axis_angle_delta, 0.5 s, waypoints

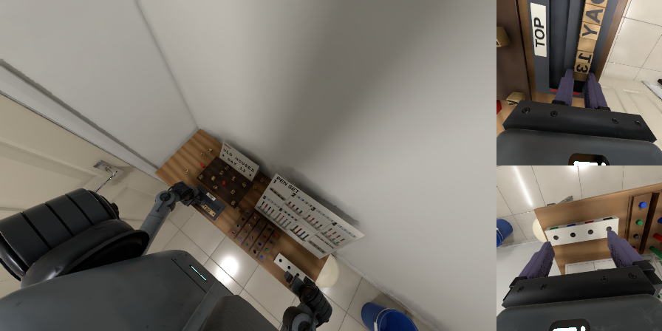R 160 -260 139, 0 0 -100, 0 100 0, 94. L 154 369 28, 0 0 -100, -100 1 0, 23. Base. Head 37 69. Camera 205 34 970, 29 22 -93, 60 -80 0

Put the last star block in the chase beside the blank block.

right position: 0.0 0.0 0.0
left position: 0.3 -0.3 1.4; rotation: 0.02 -1.00 0.06 0.1; gripper: 2.9
base: 0.0 0.0 0.0
head: -0.1 0.0
